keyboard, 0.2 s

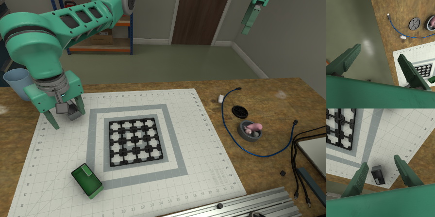R -223 426 305, 0 100 1, -67 1 -75, 70. L 371 230 696, 0 100 0, -31 0 -95, 104. Base. Camera 1414, 11 74 66, 99 -14 0

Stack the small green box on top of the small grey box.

R> d21 f1 s38
